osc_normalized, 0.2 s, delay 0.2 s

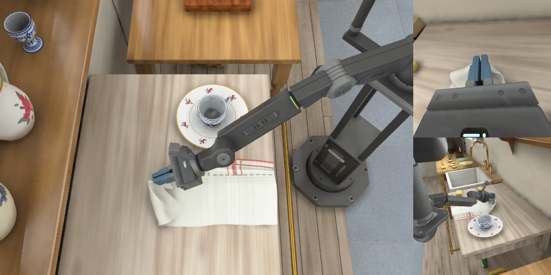R 754 -273 86, 83 -46 -33, -48 -88 0, 2. Camera 862 46 1039, -27 -30 -92, -72 70 -2

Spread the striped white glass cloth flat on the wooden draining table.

[0.000, 0.000, 0.000, 0.003, 0.004, 0.008, 0.95]
